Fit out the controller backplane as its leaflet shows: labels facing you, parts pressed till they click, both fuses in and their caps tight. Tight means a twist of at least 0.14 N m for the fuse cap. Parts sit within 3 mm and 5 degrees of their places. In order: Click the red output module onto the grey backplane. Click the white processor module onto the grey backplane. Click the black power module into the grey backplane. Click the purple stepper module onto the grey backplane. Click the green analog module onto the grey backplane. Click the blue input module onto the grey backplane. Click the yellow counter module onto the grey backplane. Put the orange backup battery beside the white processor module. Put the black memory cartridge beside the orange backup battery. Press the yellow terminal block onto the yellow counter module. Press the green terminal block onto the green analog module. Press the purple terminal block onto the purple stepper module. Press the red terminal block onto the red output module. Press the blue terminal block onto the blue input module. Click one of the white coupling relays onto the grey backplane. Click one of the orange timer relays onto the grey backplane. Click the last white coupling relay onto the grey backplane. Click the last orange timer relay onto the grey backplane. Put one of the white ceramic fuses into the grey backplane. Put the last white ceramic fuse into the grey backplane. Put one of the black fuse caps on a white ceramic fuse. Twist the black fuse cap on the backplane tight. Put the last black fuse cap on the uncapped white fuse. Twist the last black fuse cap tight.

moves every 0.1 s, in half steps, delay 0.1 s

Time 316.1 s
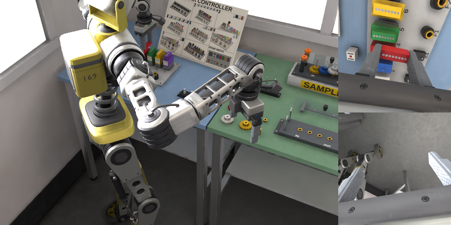C542 R544722476500600500537500407110e484685441 L463778682500600500447500415043e398695685

L484530532501494501500
L494520514
L499506504
hold
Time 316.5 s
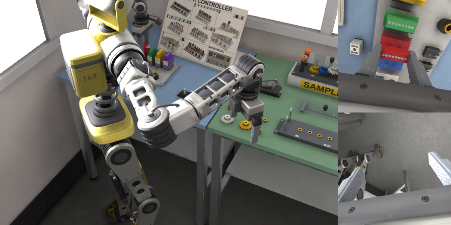C542 R545722476500600500537500407110e484685441 L460783688499600500450500413043e397693685

hold
L500510500499500499500
L500518500
L501520499499498499500
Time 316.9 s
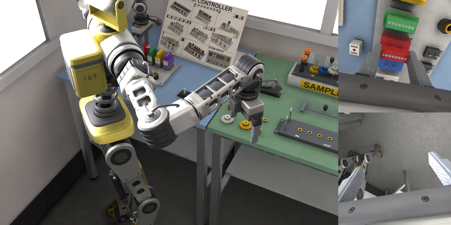C542 R545722476500600500537500407110e484685441 L460784688500600500450500413043e397693685

L501518499
L500516500
L500516500
L500514500
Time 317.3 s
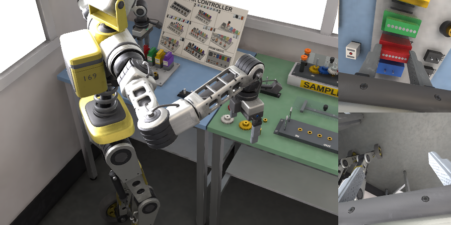C542 R545722476500600500537500407110e484685441 L460788688500600499451500413043e398695685

L500516500
L500518500
L500516500
L500510500
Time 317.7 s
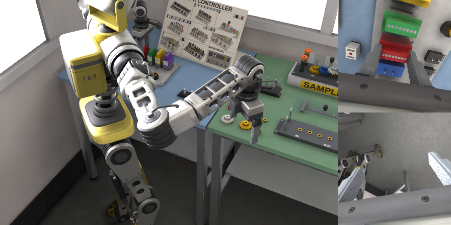C542 R544722475500600500537500407110e484685441 L460788688500600500451500413043e398696685

L500504500
hold
hold
hold
L500502500500500500514
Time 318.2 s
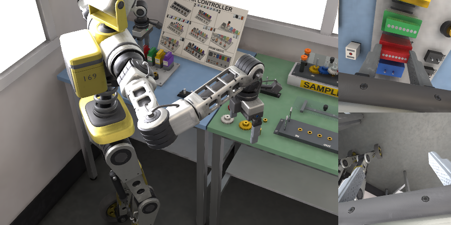C542 R544722475500600500537500407110e484685441 L460788688500600500451500413043e398696685

L500502500500500500510
hold
hold
L503488497500502500500
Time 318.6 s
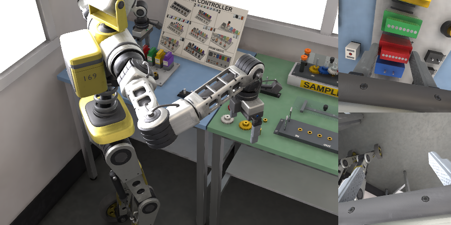C542 R545722476500600500537500407110e484685441 L460789688500600500451500413053e398696685

L506464494
L517450483499510499500
L536450465499524499500
L558464442500540500508
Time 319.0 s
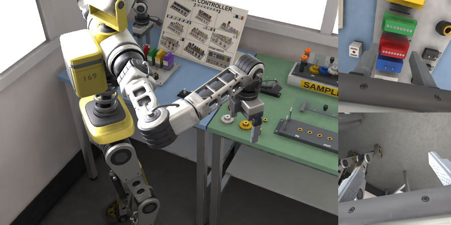C542 R544722476500600500537500407110e484685441 L461782686501600499448500414053e397694685

L578482426501550501500
L588498416500556500500e579590515
L590504411500560500500
L590508411500560500500
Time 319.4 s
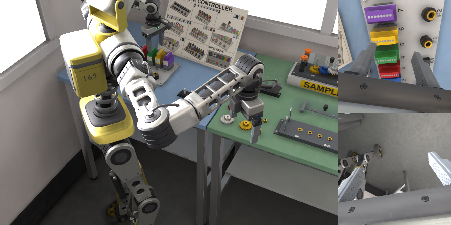C542 R544722476500600500537500407110e484685441 L477778672500600499422500437061e408707688

L590512411500560500500
L591514413500560500500
L590514411501560499500
L590514411501558499500
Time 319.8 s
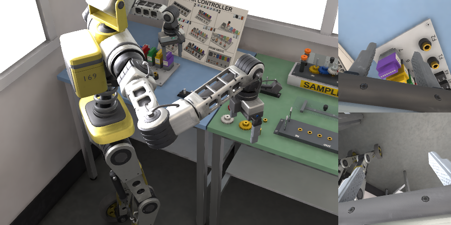C542 R545722476500600500537500407110e484685441 L496780653500600499403499477061e431724685

L590514411500558500500
L590514411500558500500
L590514411499560499500
L587512414499558499500
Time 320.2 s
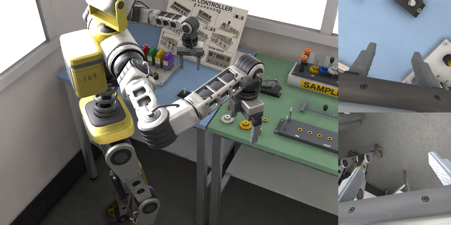C542 R545722476500600500537500407110e484685441 L515783634499600500402499520061e455732674

L583512418500554497500
L568510433500544497500
L550508451499532499500
L530504473499520499500
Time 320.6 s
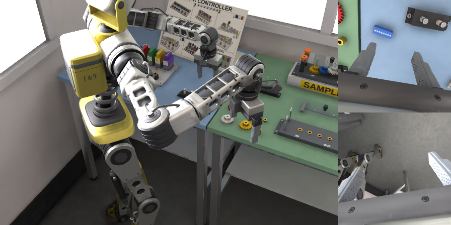C542 R545722476500600500537500407110e484685441 L532785618499600500417499556061e474732660

L513502490
hold
hold
L500500500
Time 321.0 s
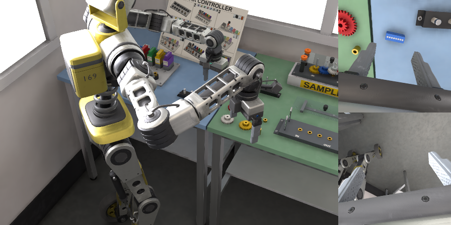C542 R545722476500600500537500407110e484685441 L536786614500600500423500564061e477732656

L500508500
L500520500
L499538501
L500552500
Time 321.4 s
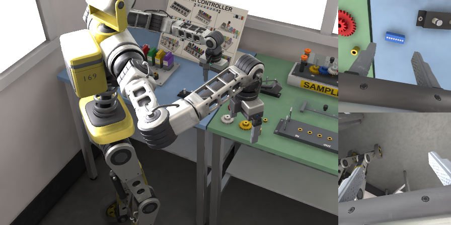C542 R544722476500600500537500407110e484685441 L536788614500600500423500563061e477732656

L497562500
L499562501
L500556500
L500540500
